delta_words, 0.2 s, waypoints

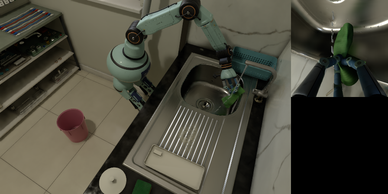R 532 903 790, 23 72 -66, 95 -3 30, 7, tips 0 1 146, -5 15 142, -18 2 142. Base. Camera 1714, -1 77 64, 100 1 0

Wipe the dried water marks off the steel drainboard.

R right 0 open 8t500521484i486474483m519497491 B500500500
